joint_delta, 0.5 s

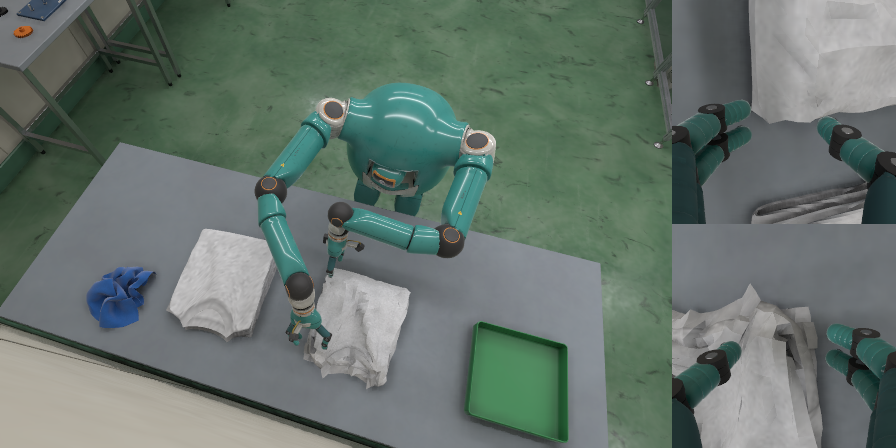R joints 106 43 -74 61 -96 63 -45, 725 -99 77, 37 20 -91, 0 -98 -22, 68, tips 0 -43 145, 12 42 147, -12 42 147. L joints 111 22 -71 92 -108 94 93, 475 -102 81, 27 0 -96, 96 0 27, 52, tips 0 35 146, 12 -34 147, -12 -34 146. Torso joints 404. Base. Camera 914 26 1218, -45 -13 -88, -29 96 1

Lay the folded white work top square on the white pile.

R480483485492478479507501t500500500i500501500m500500500 L467494479496477473500501t500501500i500500500m500500500 B500500500
